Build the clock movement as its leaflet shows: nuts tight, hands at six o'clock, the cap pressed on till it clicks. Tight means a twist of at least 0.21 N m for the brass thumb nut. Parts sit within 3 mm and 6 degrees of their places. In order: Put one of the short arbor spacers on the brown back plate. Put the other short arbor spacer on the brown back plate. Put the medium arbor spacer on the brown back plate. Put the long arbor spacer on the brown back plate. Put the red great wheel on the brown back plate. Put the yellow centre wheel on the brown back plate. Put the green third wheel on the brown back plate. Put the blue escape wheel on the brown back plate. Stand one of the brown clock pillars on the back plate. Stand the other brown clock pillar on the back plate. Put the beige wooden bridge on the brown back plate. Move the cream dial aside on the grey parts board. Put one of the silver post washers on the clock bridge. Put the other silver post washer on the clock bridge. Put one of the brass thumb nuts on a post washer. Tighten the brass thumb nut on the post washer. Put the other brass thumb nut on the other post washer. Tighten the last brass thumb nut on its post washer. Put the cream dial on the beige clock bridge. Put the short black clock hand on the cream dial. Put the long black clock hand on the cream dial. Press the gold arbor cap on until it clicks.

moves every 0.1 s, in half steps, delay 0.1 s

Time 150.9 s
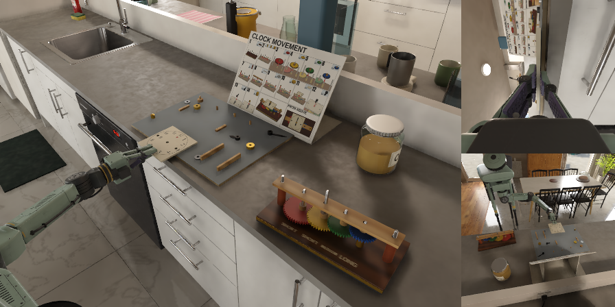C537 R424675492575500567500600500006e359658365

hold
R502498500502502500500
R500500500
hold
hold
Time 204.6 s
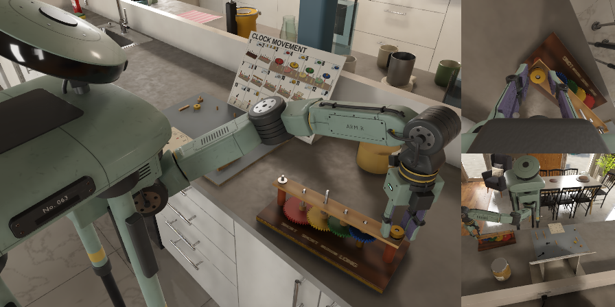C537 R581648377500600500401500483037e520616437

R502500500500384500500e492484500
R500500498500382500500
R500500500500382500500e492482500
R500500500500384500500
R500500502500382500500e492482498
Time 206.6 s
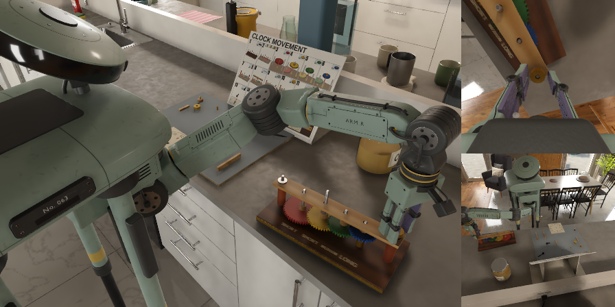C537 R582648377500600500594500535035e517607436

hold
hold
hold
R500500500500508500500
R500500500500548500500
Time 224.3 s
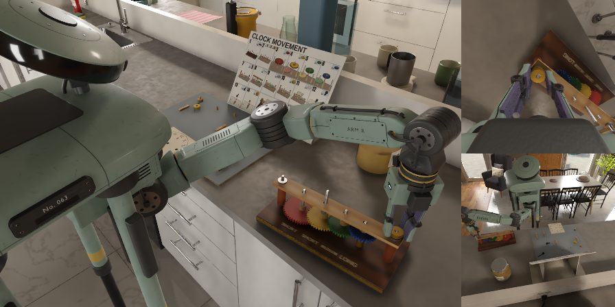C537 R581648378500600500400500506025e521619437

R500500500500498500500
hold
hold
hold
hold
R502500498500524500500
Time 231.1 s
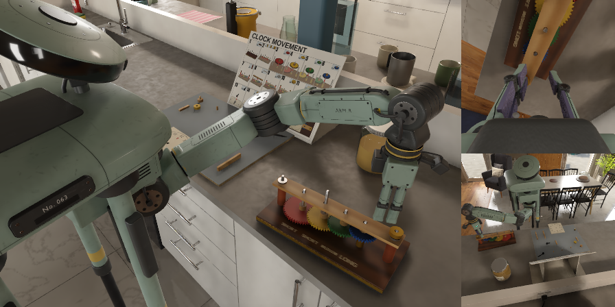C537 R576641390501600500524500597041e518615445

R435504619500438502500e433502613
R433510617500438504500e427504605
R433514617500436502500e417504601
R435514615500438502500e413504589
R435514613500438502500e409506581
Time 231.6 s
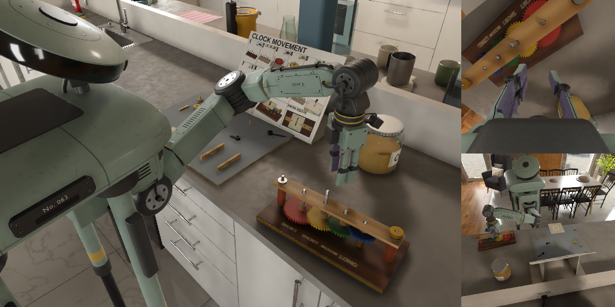C537 R559642421501600500468500595041e499615475

R437514611500438504500e407506571
R435514611500438502500e387484561
R431514613500436502500e376476551
R429512613500438502500e382486541
R433510613500438502500e390500535
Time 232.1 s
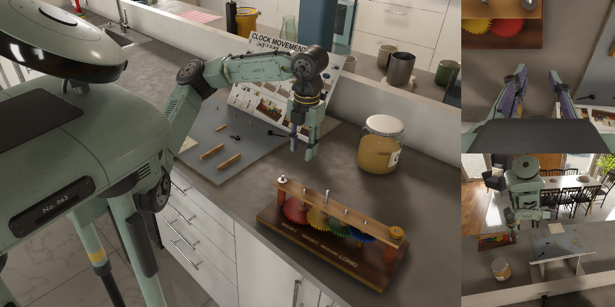C537 R541646451501600500421501562041e470614494

R433510611500438502500e394504527
R429508609500438502500e396506519
R425508607500440502500e396506511
R423506609500438502500e398506505
R427506605502440502500e408506499
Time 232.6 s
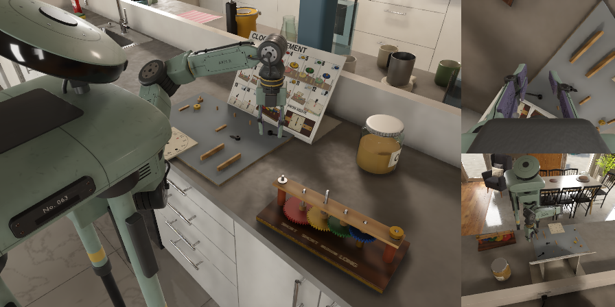C537 R522648480500600499400500510041e441615500

R427508607502438502500e414502493
R427508607500440500500e422502489
R425506609500440500500e426502485
R419508609502438502500e432504483
R419510601502438502500e442504483
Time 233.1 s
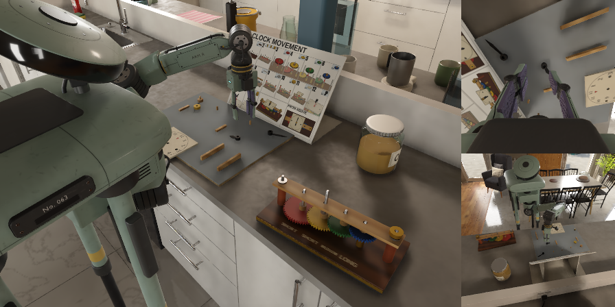C537 R502650510501600499411500454041e418616498

R419510597502440502500e448502484
R419508597502440500500e456500484
R417508599500438500500e464500486
R423510597500440500500e476500490
R425514601502440502500e488502496
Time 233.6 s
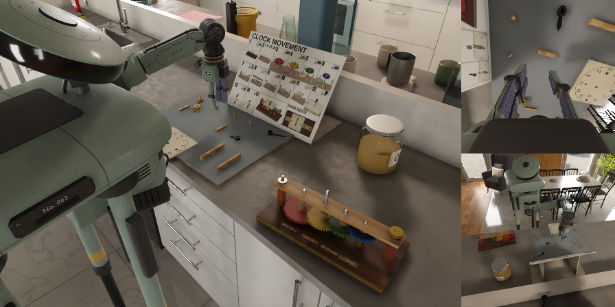C537 R480653536501600499450499413041e405617494

R427518603502440502500e498506502
R431524597502442502500e504510506
R439530585502448500500e506512508
R453538564502458500500
R470542538502470502500
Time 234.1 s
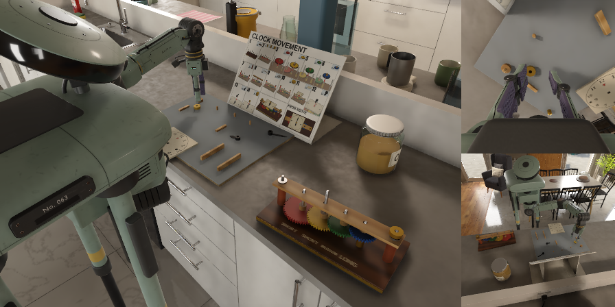C537 R461659561500600499501499400041e404619495

R488538518502484502500
R498526508
R502514500502500500500
R500506498
hold
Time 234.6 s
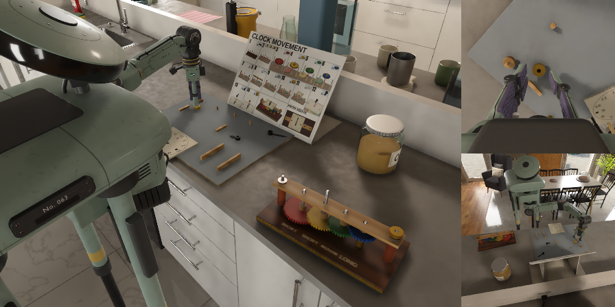C537 R458666564500600500511500401041e403624496

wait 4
R502500500
hold
hold
hold
R502512498
R504522498
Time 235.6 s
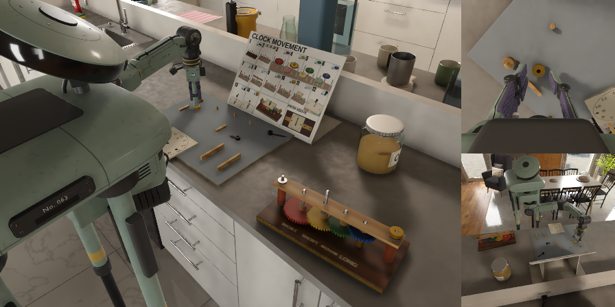C537 R459666564500600500511500401041e403624496

R504526498
R502524500
R502518500
R500512500e496502498
Re498496498
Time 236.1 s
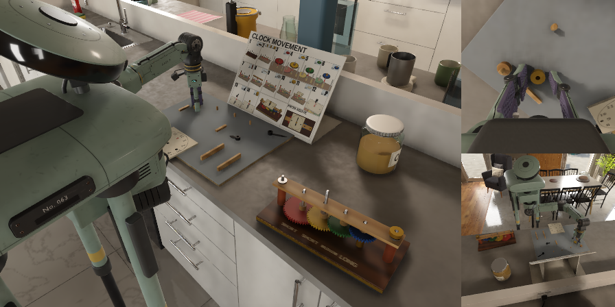C537 R459672564500600500511500401041e402627496

R500500500
hold
R500500500500500500474
hold
hold
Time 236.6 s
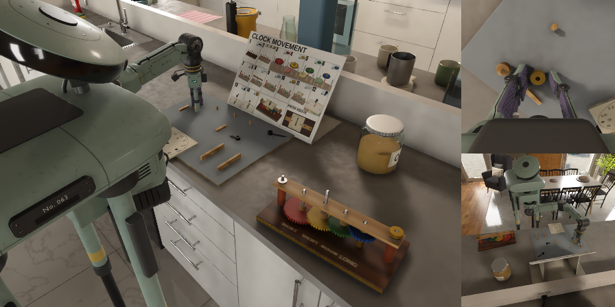C537 R459672564500600500511500401038e402626496

hold
hold
hold
hold
hold
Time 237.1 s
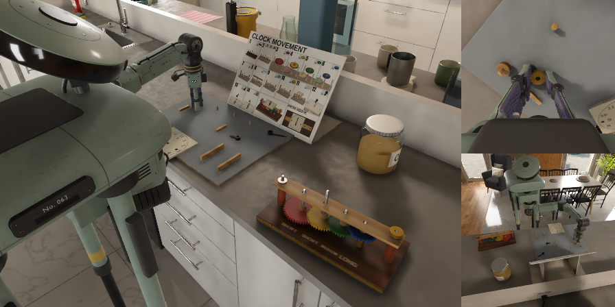C537 R459672564500600500511500401025e402626496

hold
hold
R502480500
R504458494500498500500
R516440468500492500500
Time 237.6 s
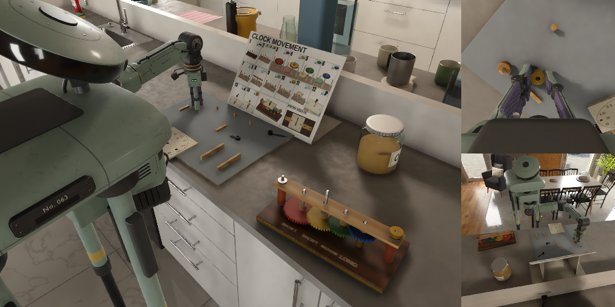C537 R459670564500600500511500401025e402626496

R529438438500488500500e490460482
R543448412500486500500e482458476
R553460390498484500500e480464476
R559470385498482500500e486470480
R559476385498482500500e496470484
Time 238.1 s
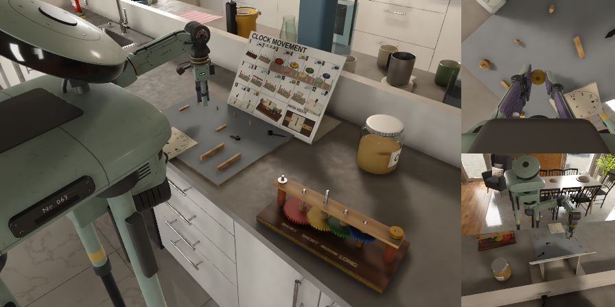C537 R470656543500600501523501403025e399616491

R559478383496482500500e500468484
R557478381496482498500e506466486
R557476383498482498500e514486500
R559476385498482500500e524492508
R561478383496482500500e536490512
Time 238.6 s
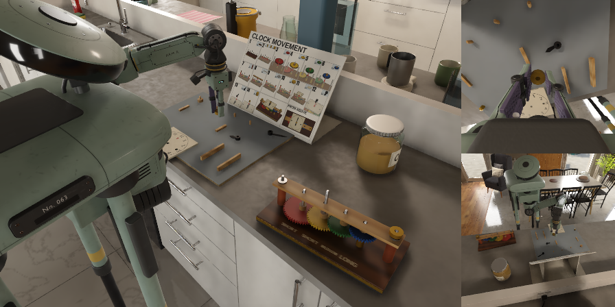C537 R485650512500600501539501408025e399609488

R561476379498482500500e544490516
R561474375498482500500e560498525
R561474379498484500500e570494523
R563476381498484498500e582492521
R559476385498482498500e588492519
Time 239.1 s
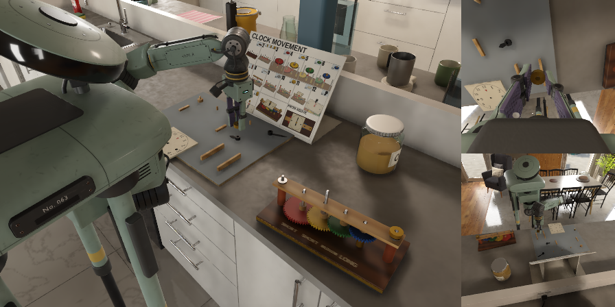C537 R501643480499600501553501415025e413606492

R557478381498482500500e600496517
R555480378498482500500e606490507
R553482382498482500500e610490499
R553480380498482498500e618494493
R551484390498484498500e614496487
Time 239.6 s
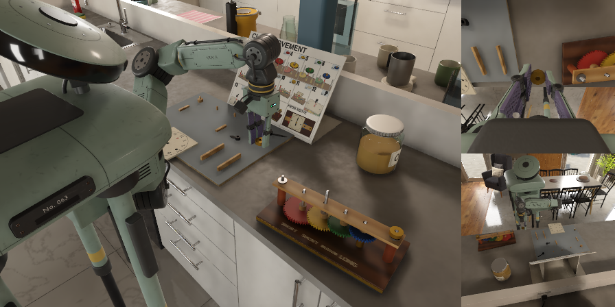C537 R516638448499600501567501425025e440603494

R547492402498486500500e608504483
R539506422498488500500e590510483
R531518440498490498500e576524489
R518522466498494498500e546524498
R508524484
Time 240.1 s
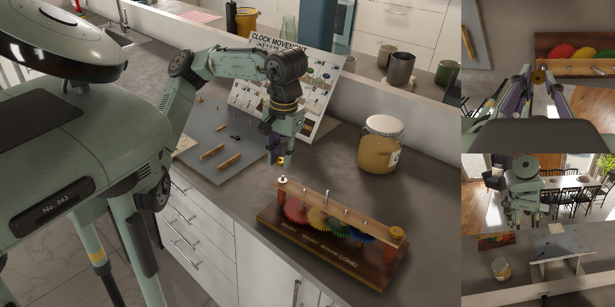C537 R526639427500600500575500433025e466604490

R502520494500498500500
R500516498
R502510498
hold
hold
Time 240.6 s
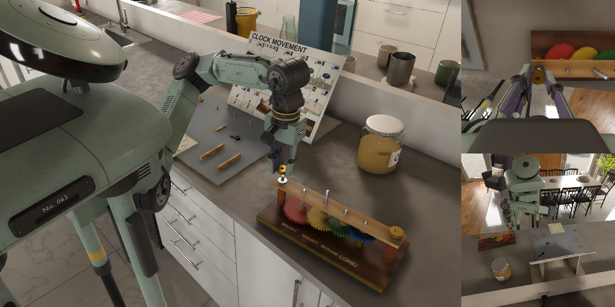C537 R527643426500600500575500434025e469606491

R500500498
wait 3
R502502500
R502506498
R502510498
R500512498
R500512500
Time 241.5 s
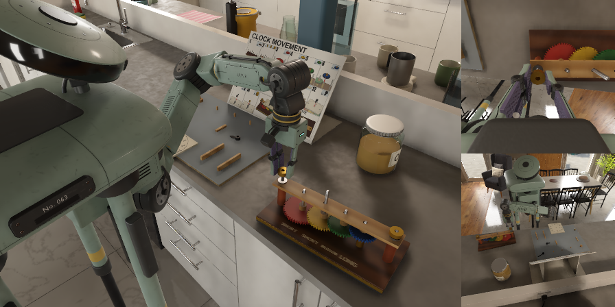C537 R527644425500600500575500434025e470607491

R500512500
R500514500
R500512500
hold
R500502498
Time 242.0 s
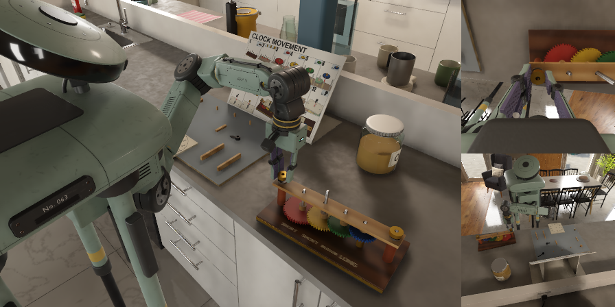C537 R527648425499600500575500434025e470608491

hold
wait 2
R500502498500508500500
R500500498500548500500
R500500496500590500500
R500500496500610500500e524534504
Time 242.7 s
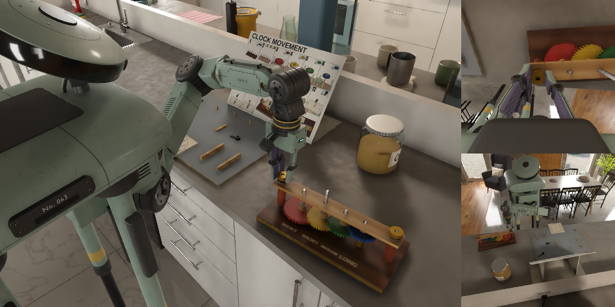C537 R527648425500600500565500424025e472611492

R500500498498614500500e508514502
R500500498500614500500e504508502
R498500498500616500500e500502502
R498500498498616500500e500502500
R498500498500614500500e498498500
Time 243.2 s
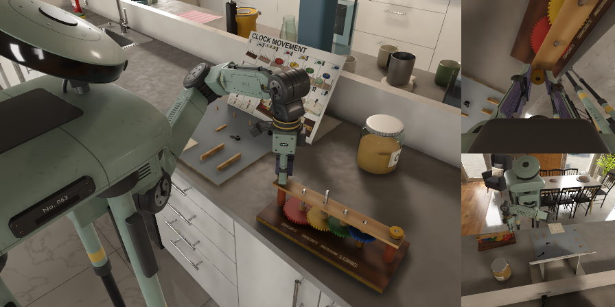C537 R527648425500600500468500405025e475616492

R498500498500614500500e500500500
R500500498500616500500e498498500
R500500498500616500500e500500500
R500502500500614500500e502506502
R500502500500616500500e502506502
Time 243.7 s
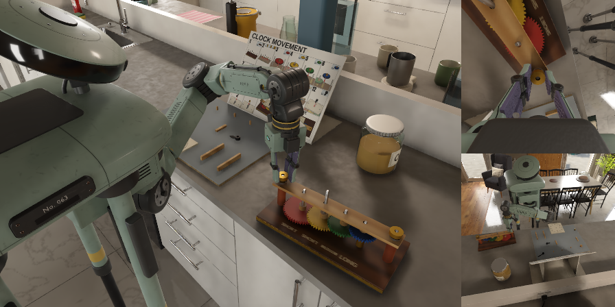C537 R527648425500600500402500481025e475616492

R500502500500616500500e496496500
R500502498500614500500e496494500
R500502498500614500500e504504500
R502502498500614500500e502504500
R502502500500618500500e500502500
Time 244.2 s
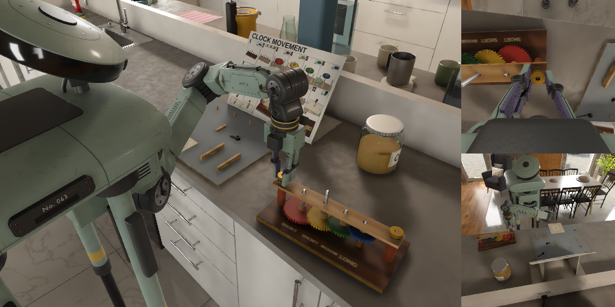C537 R527648425501600500435500576025e475616493

R502500500500616500500e498498500
R502500500500614500500e502502500
R504500498500616500500e510510500
R504500498500608500500e512514500
R504500498500568498500
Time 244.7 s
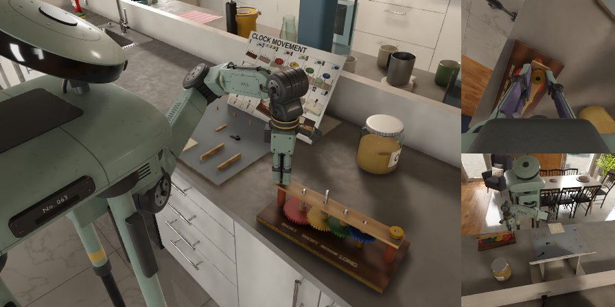C537 R527648425500600500535500594025e475617493

hold
hold
hold
R500500500500500500500
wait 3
R500500498500500500514
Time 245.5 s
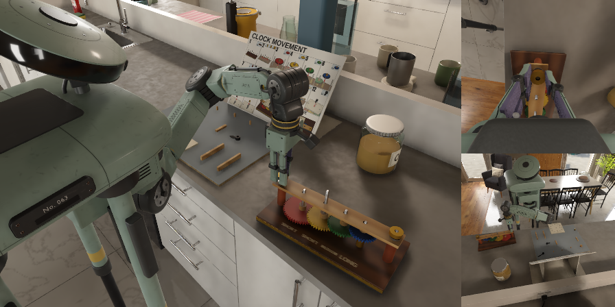C537 R527648425500600500562500579025e476619493

R500500500500500500512
hold
hold
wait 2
R502500498
hold
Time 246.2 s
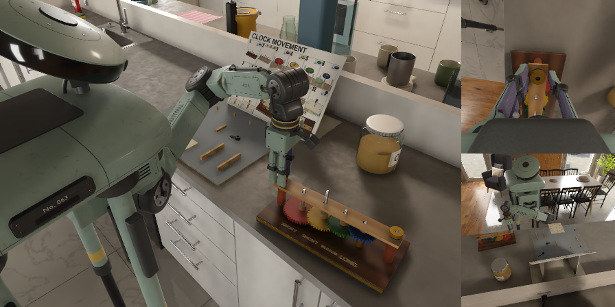C537 R527648425500600500562500579037e476619493

R502500496500482498500
R502500496500438498500e478464496
R500500498500400500500e462442492
R500500500500384500500e456436488
R500500502500384500500e474464492
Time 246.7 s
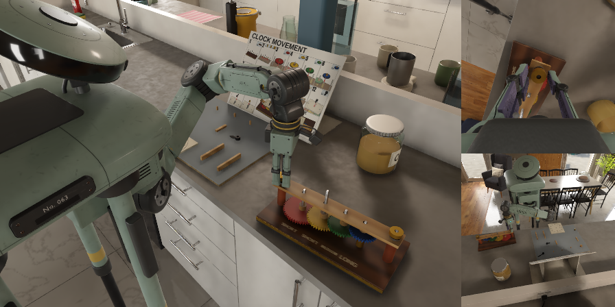C537 R527648425501600500525500597037e473612492

R500500502498382500500e492492500
R500500500498384500500e498500502
R498500500500382500500e498496500
R498500500500382500500e498498498
R498498500500382500500e500502500
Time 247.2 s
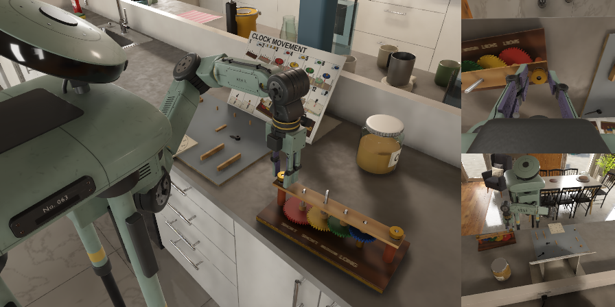C537 R527648425500600500427500569037e469607491

R498500500500384500500e504504500
R500500500500384500500e498496500
R500500500500384500500e498496498
R500500500500384500500e502502500
R500500498498382500500e504502500
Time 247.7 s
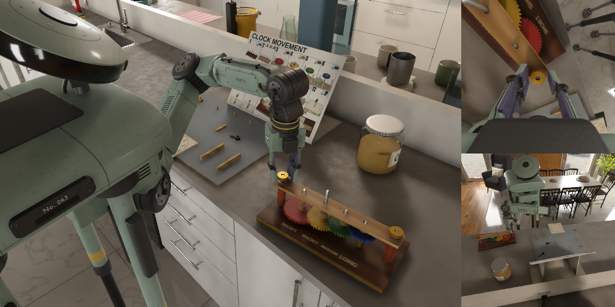C537 R527648425500600501405501469037e469607491

R502500500498382500500e502502500
R502500500500384500500e498496498
R502500502500382500500e500498498
R500500500500382500500e502504502
R500500500500384500500e506510504
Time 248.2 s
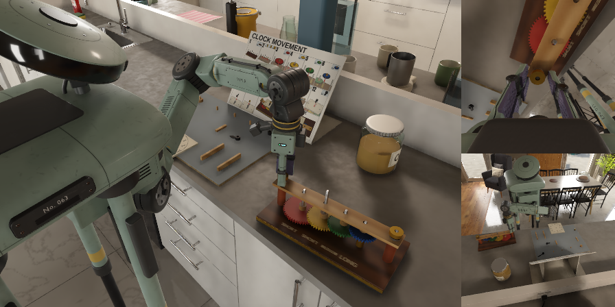C537 R527648425500600500483500401037e469607491

R500500500500384500500e500502502
R500500500500386500500e498498500
R500500500500382500500e498498500
R500500500498382500500e500502500
R500500500498384500500e496496500
